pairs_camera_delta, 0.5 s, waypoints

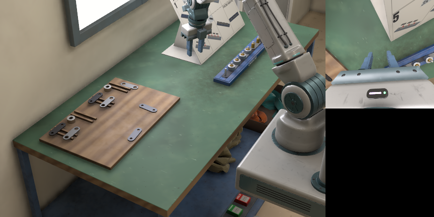R 125 -224 1980, -3 76 65, 84 -33 43, 41. Base. Camera 1058, -2 -82 -58

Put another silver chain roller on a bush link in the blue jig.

position x=-180 y=+49 z=-64 rotation rx=+4.4 ry=+13.5 rz=+12.0 | base forward=+0 left=+0 turn_left=+0.0
